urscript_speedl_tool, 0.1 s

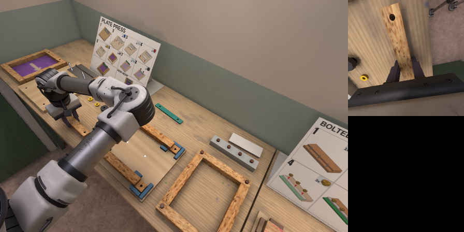R -392 625 495, 0 100 1, -63 0 -78, 29. Base. Camera 644, 6 74 67, 100 -8 0

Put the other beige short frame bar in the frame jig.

speedl(in_tool([0.000, 0.003, -0.049, 0.00, 0.00, 0.00]), a=5)
rq_move(255)
set_base([0.000, 0.000, 0.00])
